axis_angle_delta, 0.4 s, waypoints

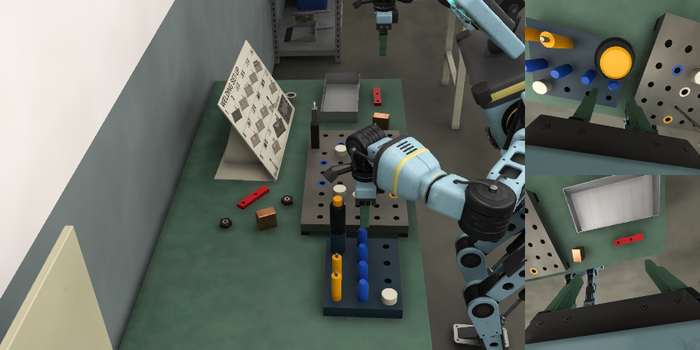R 389 -403 236, 0 1 -100, -1 -100 -1, 110. L 456 339 135, 0 -1 -100, -1 -100 1, 51. Base. Camera 492 1579 1165, 13 -80 -59, -99 -11 -7

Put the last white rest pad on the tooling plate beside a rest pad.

right position: 0.0 0.0 0.0; rotation: -0.81 0.58 -0.03 0.1
left position: -4.3 13.8 -2.6; rotation: 0.09 0.11 0.99 0.4
base: 0.0 0.0 0.0
